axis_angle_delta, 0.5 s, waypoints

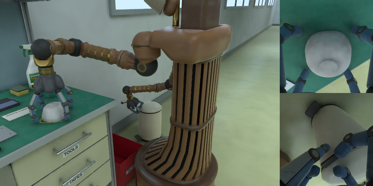R 608 -362 335, -15 -33 -93, -38 -85 36, 15, tips 0 0 179, 34 0 132, 0 35 132, -34 0 132. L 280 703 884, 0 0 -100, 0 -100 0, 154, tips 0 87 179, 86 0 179, 0 -86 179, -86 0 179. Camera -545 1181 1307, 54 -75 -37, -82 -58 -2

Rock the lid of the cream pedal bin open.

right position: -0.2 -0.5 0.0; rotation: 0.45 -0.89 -0.11 0.1; gripper: 1.5; thumb: 0.0 0.0 0.0; index: 0.0 0.0 0.0; middle: 0.0 0.0 0.0; ring: 0.0 0.0 0.0
left position: 0.0 0.0 0.0; rotation: 0.97 0.08 0.23 0.1; thumb: 0.0 0.0 0.0; index: 0.1 0.0 0.0; middle: 0.0 -0.1 0.0; ring: -0.1 0.0 0.0
